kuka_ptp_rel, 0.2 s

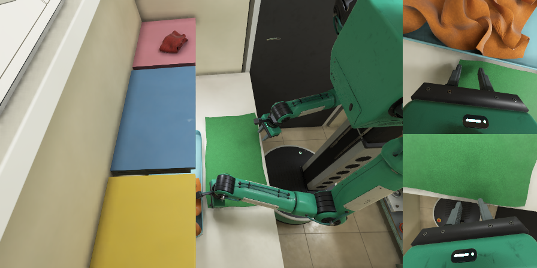R joints -24 -8 -25 117 -22 -86 -2, 328 -67 52, 23 -1 -97, 32 -94 9, 40. L joints 15 13 -16 86 12 -82 17, 607 249 42, 28 1 -96, 5 -100 0, 40. Torso joints 829. Base. Camera 580 471 1027, 6 -50 -86, -100 2 -8

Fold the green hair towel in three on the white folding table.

R: PTP_REL {A1 0.03, A2 -0.10, A3 -0.12, A4 0.44, A5 -0.13, A6 -0.51, A7 -0.12}
L: PTP_REL {A1 1.71, A2 4.45, A3 -5.69, A4 0.35, A5 4.34, A6 0.69, A7 4.96}
SET_torso({t1 -3.3})
